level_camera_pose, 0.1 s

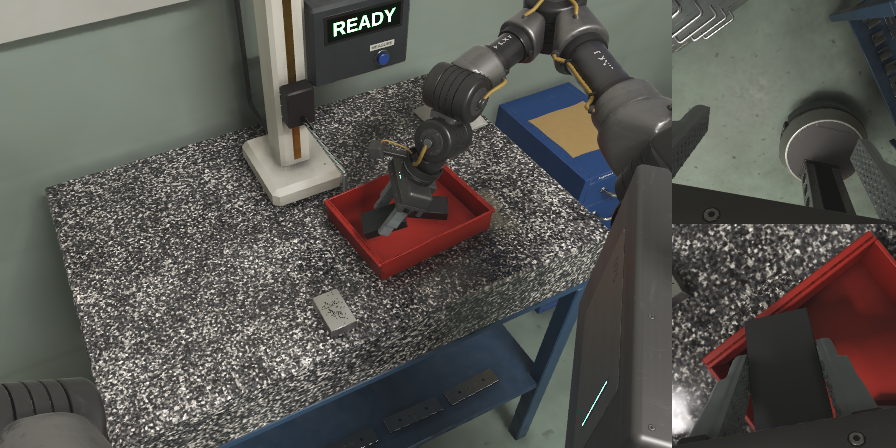R 77 845 833, -43 90 2, -9 -7 99, 50. L -249 673 172, 0 100 0, 32 0 95, 110. Camera 940, -1 72 69, 100 1 0
R519711458457590502491493599050 L438668293500600500532500595110

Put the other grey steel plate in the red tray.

R520711463443582496489497599040
